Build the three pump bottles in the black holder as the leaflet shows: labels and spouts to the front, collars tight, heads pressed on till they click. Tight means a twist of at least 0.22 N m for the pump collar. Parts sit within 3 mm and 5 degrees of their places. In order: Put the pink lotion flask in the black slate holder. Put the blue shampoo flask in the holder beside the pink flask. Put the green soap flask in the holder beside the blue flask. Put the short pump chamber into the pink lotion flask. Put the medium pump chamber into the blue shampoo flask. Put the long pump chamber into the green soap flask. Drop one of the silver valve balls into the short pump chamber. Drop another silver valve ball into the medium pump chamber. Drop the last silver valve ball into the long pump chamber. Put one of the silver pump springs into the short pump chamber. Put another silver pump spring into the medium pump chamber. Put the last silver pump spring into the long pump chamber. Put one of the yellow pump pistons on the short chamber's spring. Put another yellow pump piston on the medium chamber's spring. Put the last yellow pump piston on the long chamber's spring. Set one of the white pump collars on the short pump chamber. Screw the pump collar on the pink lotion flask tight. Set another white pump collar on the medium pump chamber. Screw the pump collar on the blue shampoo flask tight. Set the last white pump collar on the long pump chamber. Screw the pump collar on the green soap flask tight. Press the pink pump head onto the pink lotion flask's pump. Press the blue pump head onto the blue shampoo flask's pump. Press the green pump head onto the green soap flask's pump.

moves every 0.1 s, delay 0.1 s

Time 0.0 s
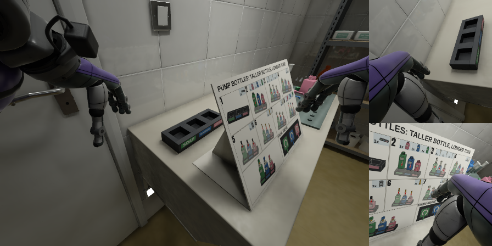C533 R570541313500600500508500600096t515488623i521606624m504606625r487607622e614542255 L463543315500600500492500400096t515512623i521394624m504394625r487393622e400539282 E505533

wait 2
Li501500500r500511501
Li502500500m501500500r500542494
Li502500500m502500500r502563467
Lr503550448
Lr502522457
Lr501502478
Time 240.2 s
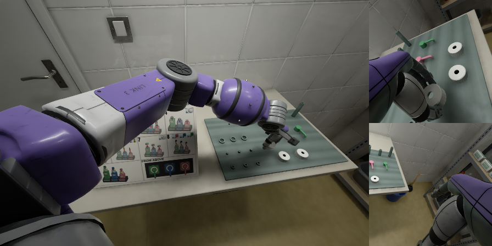C546 R636538242500600500560500580096t515488623i521606624m504606625r487607622e606530162 L584617337500600500418500443035t515480624i524429625m506429625r489457556e494546324 E537546

L462472513500483501500
L460471514500482501500e468480513
L460470514500482500500e470479510
L460469514500482501500e470480508
L461469514499482501500e471482506
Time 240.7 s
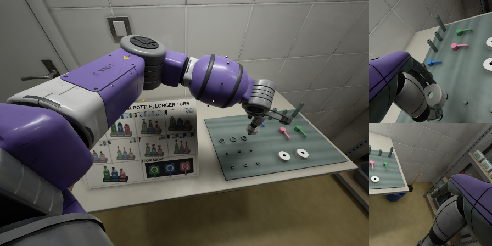C546 R636538242500600500560500580096t515488623i521606624m504606625r487607622e606530162 L564602344500600500440500420035t515480624i524429625m506430625r489457556e477536331 E537546

L460469514499482501500e471483504
L460468514500482501500e472483502
L459468514500482501500e472484501
L460469514499482501500e473485500
L460469514499481501500e476484498
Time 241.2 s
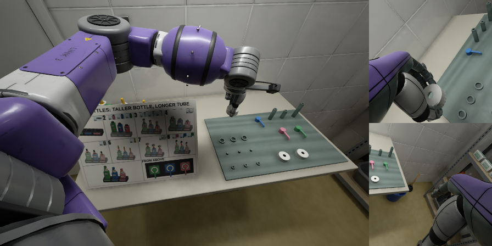C546 R636538242500600500561500580096t515488623i521606624m504606625r487607622e606530161 L542584351500600500470500405035t515480624i524429625m506430625r489457556e461527333 E537546

L459468514500481501500
L460469513500482501500
L461471513499482501500
L460474514499482501500
L460480514500482501500
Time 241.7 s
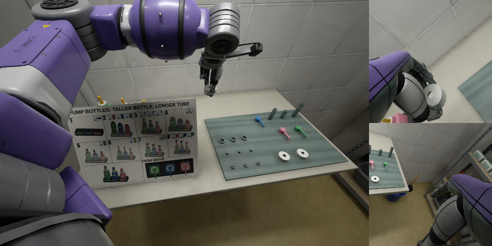C546 R636538242500600500561500580096t515488623i521606624m504606625r487607622e606530162 L521568359500600499505499400035t515480624i524429625m506430625r489457556e447521332 E537546

L460490514500482501500
L460498514500481500500t500485497i500507499e481501495
L461508514500482501500e482503495
L460514514500482501500e482507495
L460517514500482500500e481508494
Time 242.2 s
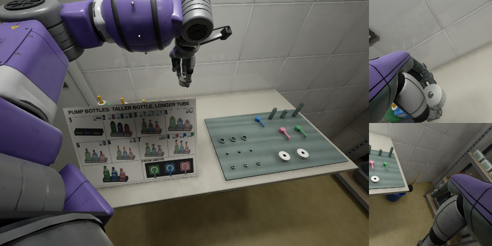C546 R636538242500600500561500580096t515488623i521606624m504606625r487607622e606530162 L499566366500600499538499407035t514480624i524429625m506429625r489457556e435520329 E537546

L459520514499482500500e483508494
L460520514500482500500
L461522513500482501500
L461521513500482501500
L461520514500482500500
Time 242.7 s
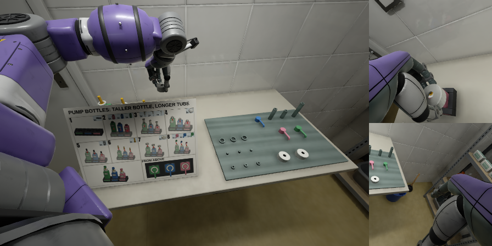C546 R636538242500600500561500580096t515488623i521606624m504606625r487607622e606530162 L477577374500600498567498426035t514480624i524429625m506429625r489457556e425525325 E537546

L460520514500482500500
L462519513500483500500
L468517511500485500500
L476513508500489501500
L487506504501494501500t502485497
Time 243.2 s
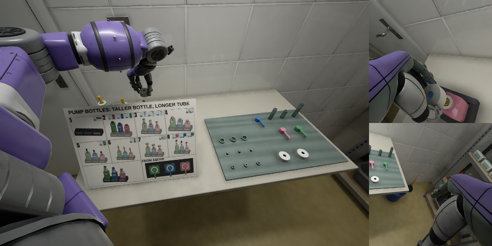C546 R636538242500600500561500580096t515488623i521606624m504606625r487607622e606530162 L458587380501600498586498449035t514480624i524429625m506429625r489457556e420530322 E537546

L496502501
hold
hold
L501511499
L500521498501500501500e503502502
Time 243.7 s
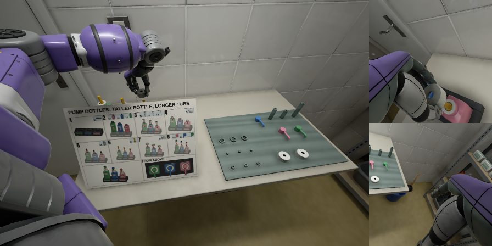C546 R636538242500600500561500580096t515488623i521606624m504606625r487607622e606530162 L455589382501600499588499453035t515480624i524429625m506429625r489457556e419530322 E537546

L500520499
L500516500
L500522500
L500529500
L500524500
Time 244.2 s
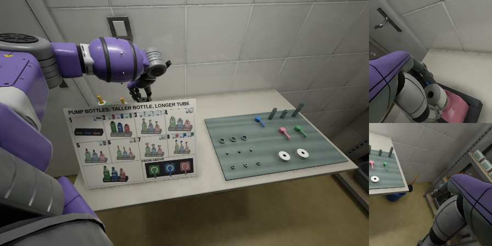C546 R636538242500600500561500580096t515488623i521606624m504606625r487607622e606530162 L455599381500600500589500453035t515480624i524429625m506429625r489457556e421532323 E537546

L500513500
hold
hold
Lt502486497i498508498
hold
Lt503485497
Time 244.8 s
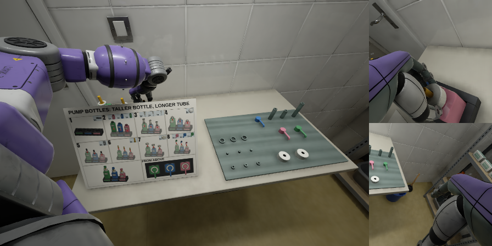C546 R636538242500600500561500580096t515488623i521606624m504606625r487607622e606530162 L455606381500600500588500453035t515479624i524429625m506430625r489457556e422534324 E537546

hold
L501500500500502499500
L501500500500511500500
L500500500500523500500
L500501500500536500500t501484497i499509499
L500501500499546499500
L500501499499551499500
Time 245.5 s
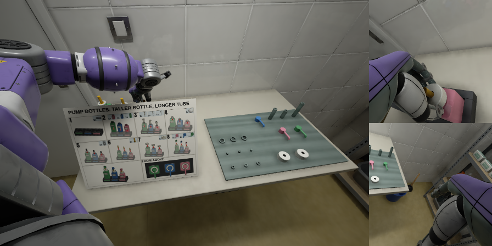C546 R636538242500600500560500580096t515488623i521606624m504606625r487607622e606530162 L455606381500600500569500428035t517480624i523428625m506430625r489457556e415534319 E537546

L500501499500552500500t499484497i499509498
L500501499500548500500
L500502499500545499500
L500502499499541499500
L500501499499536499500
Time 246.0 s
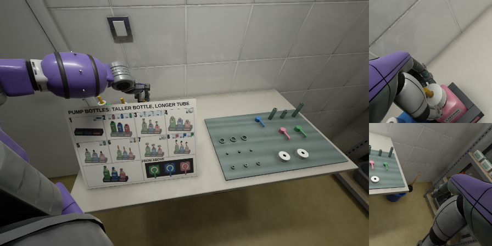C546 R636538242500600500561500580096t515488623i521606624m504606625r487607622e606530162 L455606381499600500485500401035t515479624i523428626m506430625r489457556e400534306 E537546

L500502499500533499500
L499502500500531500500
L499502500499532500500
L500502500499532500500
L500502499499533500500
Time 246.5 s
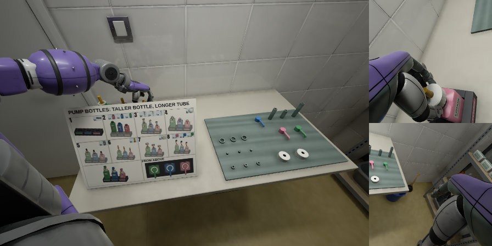C546 R636538242500600500561500580096t515488623i521606624m504606625r487607622e606530162 L454606381499600500429499429035t515479624i523429625m506430625r489457556e400534306 E537546

L500502499499538500500
L500501499499542500500e526500526
L500501499499546500500
L500501500499548500500t501488498i500507499m500505499
L501501500499541500500t500495499i500503499m500502499
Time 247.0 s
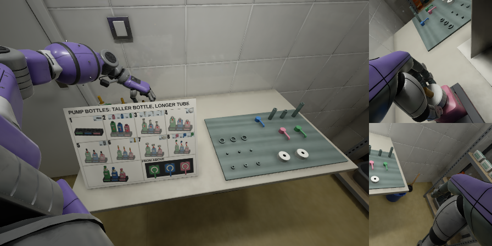C546 R636538242500600500561500580096t515488623i521606624m504606625r487607622e606530162 L454606381499600501401499486035t515479624i523429625m506430625r489457556e412534317 E537546

L501501499499530500500t500501500i500499500m500499500
L500501499499508500500t500501500m500499500
L500501499499485500500t500501500i500498500m500498500
L499500499500466501500t500501500i500497500m500497500
L500500500500455501500t500504500i500495500m500495500r500501501
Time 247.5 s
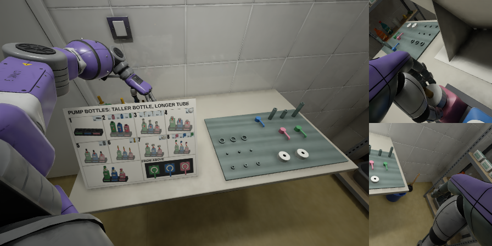C546 R636538242500600500560500580096t515488623i521606624m504606625r487607622e606530161 L454606381500600500405500532039t515482624i524428625m506429625r489457556e421537323 E537546

L500499500500453500500m500496500r500501505
L500499499500455499500t500501500m500497500
L501499500501459499500r501501505
L501499500501464499500r501501505
L501499500501467499500
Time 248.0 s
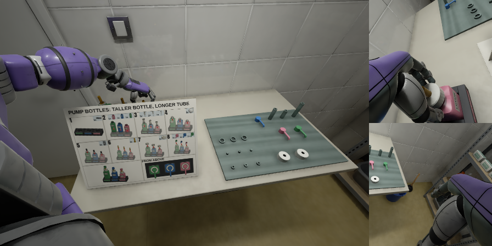C546 R636538242500600500561500580096t515488623i521606624m504606625r487607622e606530162 L454607381498600499414498448047t515485624i524422625m506423625r490458561e403534309 E537546

L501499500500469499500r500501503
L501500500500469500500
L501500500500469500500
L500500500500467500500r500500501
L500500501500461500500
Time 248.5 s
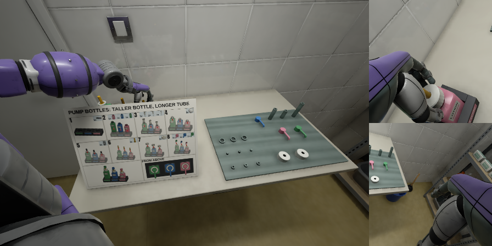C546 R636538242500600500561500580096t515488623i521606624m504606625r487607622e606530162 L455606381500600499458499409047t515484624i524422625m506422625r490460565e399533305 E537546

L500500501501456500500
L500499501501452500500e520500522
L500500501500449501500
L500499502500449501500e534497530
L500502500499450501500t500497500i500502500m500502500
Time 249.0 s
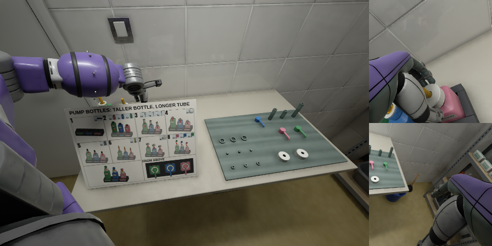C546 R636538243500600500561500580096t515488623i521606624m504606625r487607622e606530162 L455607382501600500540500408047t515484624i524422625m506422625r490460566e408534314 E537546

L500498500500458501500t500495500i500505500m500505500
L500500499499471501500t500495500i500505500
L500500500499492501500t500495500i500505500m500505500
L500501500499515501500t500499500i500501500m500501500
L500501499500533500500t501493499i500503499m500503499r500500498
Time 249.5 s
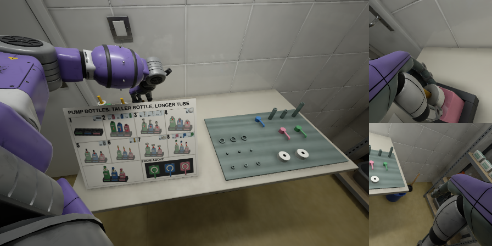C546 R636538242500600500561500580096t515488623i521606624m504606625r487607622e606530162 L455606381501600500586500449038t515480624i524427625m506426625r490460566e420534323 E537546

L500501499500546500500t501487497i499505499m500506498r500500497
L500500499500550500500t500485497i499507499m500507498r500500497
L499500500500550500500t500484497i499508499m500508498r500500497
L499500500500549499500t499485497m500509498r500500497
L500500499500547499500i499509498r500500497
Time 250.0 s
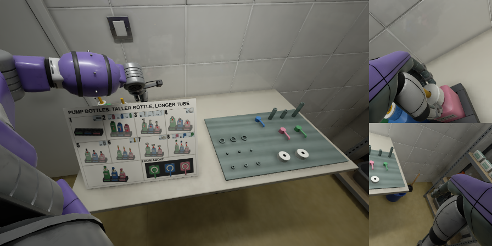C546 R636538242500600500560500580096t515488623i521606624m504606625r487607622e606530162 L455606381499600499530500405035t516478624i523428625m506427625r490460563e405534311 E537546

L500500499500542499500r500500497
L499500500500536499500
L499500501500532499500r500499497
L499500501500532500500
L500500500500531500500
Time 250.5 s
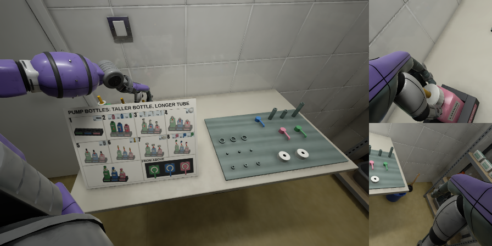C546 R636538242500600500561500580096t515488623i521606624m504606625r487607622e606530162 L455607381499600499449499414035t515478624i523429625m506427625r490459558e399534305 E537546

L500500501500532499500i500507499r500499499
L500500501500533499500
L500500501500537500500
L500500500500542500500e525500525
L501500501500545500500t499486497m500508498r500499499
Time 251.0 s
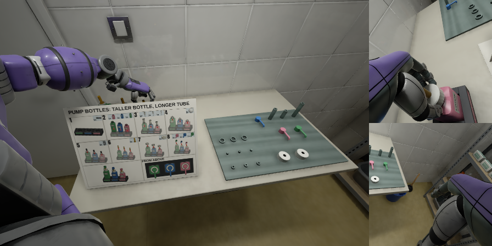C546 R636538242500600500561500580096t515488623i521606624m504606625r487607622e606530162 L455607381499600500408499461035t515478624i524429625m506427625r490458556e405534311 E537546

L501500501500548500500t499488498i499505499m500506499
L501501500499543500500t500495499i500502499m500503499r499500500
L501501500499533500500t500501500i500499500m500500499r500501501
L501501499500519500500m500499500
L501500499500507501500t499501500i500498500m500498500
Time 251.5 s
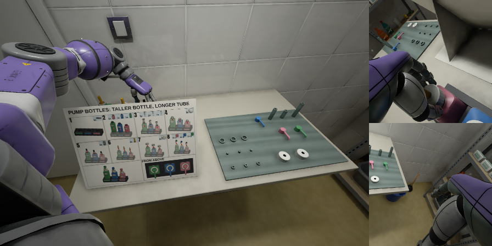C546 R636538242500600500561500580096t515488623i521606624m504606625r487607622e606530162 L455607381500600500405500531036t515479625i524429625m506427626r490457556e425538325 E537546

Lt499501500i500498500m500497500
Lt499504500i500495500m500495500
Lm500497500r500501504
Lr500502506
Lr500502506
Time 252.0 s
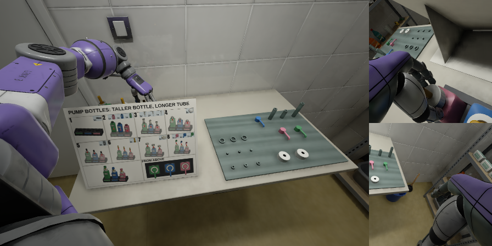C546 R636538242500600500561500580096t515488623i521606624m504606625r487607622e606530162 L455607381500600500409500542046t515484625i524423625m506422625r490458557e427538326 E537546

L500500500500498500500r500501505
L500501500500488500500r500500504
L500501500500476500500t500499500e472491486
L499500500500463500500
L499499500500454500500
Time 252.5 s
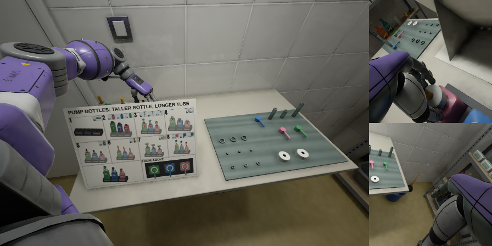C546 R636538242500600500560500580096t515488623i521606624m504606625r487607622e606530161 L455607381499600500403499525047t515485625i524422625m506422625r490460566e421536323 E537546

L499500499500453500500
L500499500501456499500
L500499500501460499500
L501499500501466499500
L501500500501467499500
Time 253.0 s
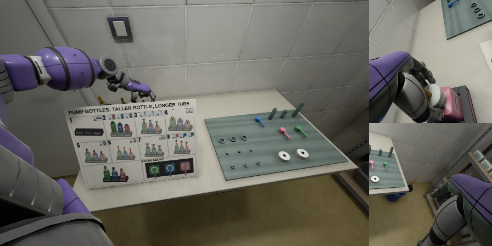C546 R636538242500600500561500580096t515488623i521606624m504606625r487607622e606530162 L455607381499600499416499447047t515484625i524422625m506422625r490460566e403534309 E537546

L500500500500468500500
L500499500500468500500
L500500500500469500500
L500500500500466500500
L500500501501460500500
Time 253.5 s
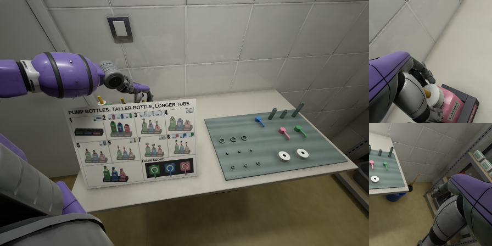C546 R636538242500600500561500580096t515488623i521606624m504606625r487607622e606530162 L455607381499600499461499408047t515484625i524422625m506422625r490460566e399534305 E537546

L500500501501455500500
L500500501500452500500
L500500501500450501500e529497528
L500500501500448501500
L500498501500451501500t500496500i499504500m500503500
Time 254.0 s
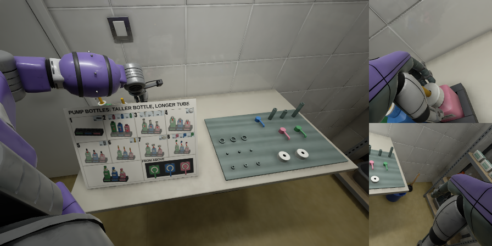C546 R636538242500600500561500580096t515488623i521606624m504606625r487607622e606530162 L455607381501600499543499410047t515484625i524422625m506422625r490460566e409534314 E537546

L500501499499460501500t500495500i499505500m500505500
L500501499499474501500t500495500i500505500m500505500
L500501499499497501500t500495500i500504500m501500500
L500500499499519501500t501496499i500502499m500502499
L499501500500536500500t501490498i499504499m500505498r500500497
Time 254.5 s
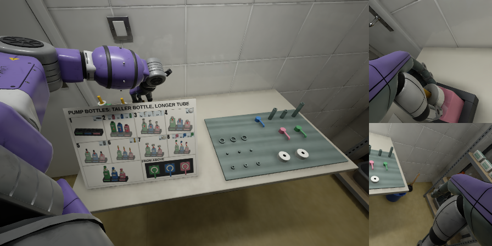C546 R636538242500600500560500580096t515488623i521606624m504606625r487607622e606530161 L455607381500600500584500446038t515480625i524427626m506425626r490460566e420534323 E537546

L499501500500546499500t501485496i499507498m500508497
L500500499500550500500t499487497m500507498r500500497
L500500499500551500500t499486497i499508499m500509498r500500497
L500500500500549500500
L499500500500546499500t499486497r500500497
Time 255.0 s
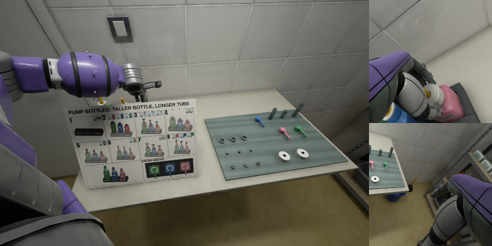C546 R636538242500600500560500580096t515488623i521606624m504606625r487607622e606530162 L455607381499600499518499402035t516477624i523428625m506426625r490460562e405534311 E537546

L499500500500541499500r500499497
L499500500500534499500
L499500500500532499500t499486497r500499498
L499500500500532499500
L499500501500532500500r500499498
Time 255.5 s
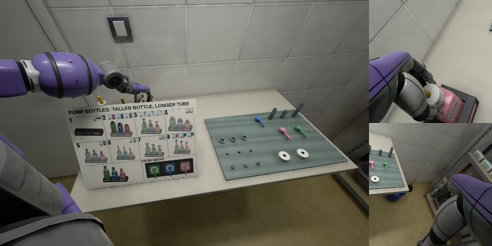C546 R636538242500600500561500580096t515488623i521606624m504606625r487607622e606530162 L455607381499600499452499412035t516477624i523429625m506427625r490459558e399534305 E537546

L500500501500531500500
L500500501500534500500
L500501501500538500500e519500521
L500500501500542499500
L501500501500546500500t498485497m500507499r500499500
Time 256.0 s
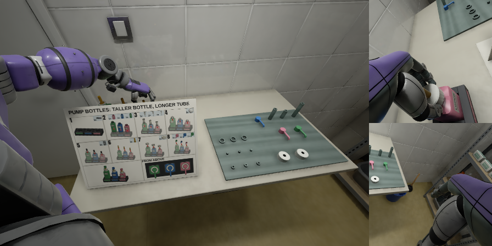C546 R636538242500600500560500580096t515488623i521606624m504606625r487607622e606530162 L455607381499600500407499463035t516478624i523429625m506427625r490458556e405534311 E537546

L501501500499549500500t498489498i500505499m500505499
L501500500499540500500t499496500i500502500m500502500e545506528
L502501500499528500500t501500500i500499500m500500499r500501500
L501500501500506501500t501501500i500498500m500499500
L500501500499483501500t500501500i500498500m500498500
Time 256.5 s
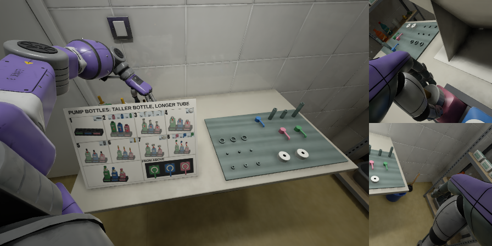C546 R636538242500600500561500580096t515488623i521606624m504606625r487607622e606530162 L455607381500600501406500533036t516479625i524429625m506427625r490457556e425537325 E537546

L499501499500465501500t499502500i500497500m500497500
L499500500500455500500t500503500i499496500m500496500
L500499500500454499500t500503500m500498500
L500499500500455500500i500498500
L501499499500460500500r500501505
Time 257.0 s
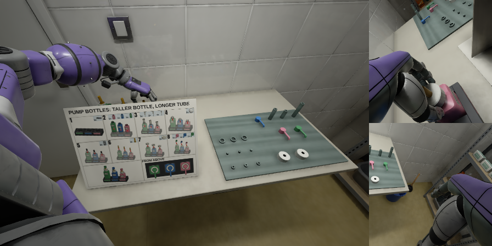C546 R636538242500600500560500580096t515488623i521606624m504606625r487607622e606530162 L455607381499600500401499484044t516483625i523424625m506423625r490458556e408534314 E537546

L501499499501464499500t499500500
L500500500501468499500r500501506
L500500500500468500500r500501505
L501500500500468500500r500501504
L501500500501468500500r500500503
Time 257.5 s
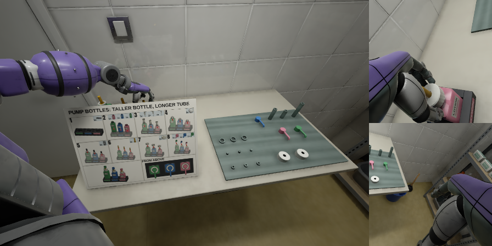C546 R636538242500600500561500580096t515488623i521606624m504606625r487607622e606530162 L455607381499600499435499424046t515484625i523423625m506423625r490459562e400534306 E537546

L500500500500466500500
L500500501500461500500
L500500502501456500500
L500500502501452500500
L500500501500450501500e529497528
